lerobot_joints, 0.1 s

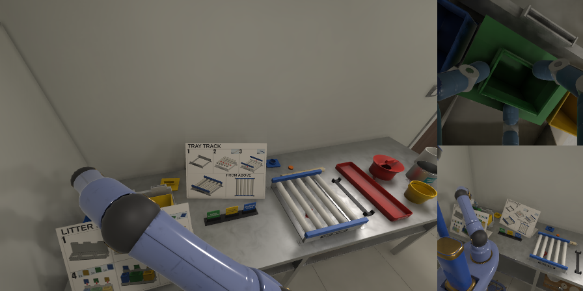R joints -58 53 -22 66 7 49 133, 548 434 182, 32 3 -95, 0 -100 -3, 51, tips 0 -32 145, 29 17 146, -30 18 146. Torso joints 590. Base. Camera 24 132 828, 77 -18 -61, -23 -97 0
{"j1.pos": -58.1, "j2.pos": 52.9, "j3.pos": -22.2, "j4.pos": 65.7, "j5.pos": 6.7, "j6.pos": 49.1, "j7.pos": 132.8, "grip.pos": 36, "thumb_x.pos": 0.0, "thumb_y.pos": -31.8, "thumb_z.pos": 145.4, "index_x.pos": 28.9, "index_y.pos": 17.4, "index_z.pos": 146.2, "middle_x.pos": -29.6, "middle_y.pos": 17.9, "middle_z.pos": 145.6, "t1.pos": 589.9, "forward.pos": 0.0, "left.pos": 0.0, "turn_left.pos": 0.0}

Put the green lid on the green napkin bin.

{"j1.pos": -58.3, "j2.pos": 52.9, "j3.pos": -22.4, "j4.pos": 66.0, "j5.pos": 6.6, "j6.pos": 48.8, "j7.pos": 132.9, "grip.pos": 25, "thumb_x.pos": 0.0, "thumb_y.pos": -29.5, "thumb_z.pos": 144.7, "index_x.pos": 11.8, "index_y.pos": 14.4, "index_z.pos": 140.2, "middle_x.pos": -11.7, "middle_y.pos": 13.9, "middle_z.pos": 140.6, "t1.pos": 589.9, "forward.pos": 0.0, "left.pos": 0.0, "turn_left.pos": 0.0}
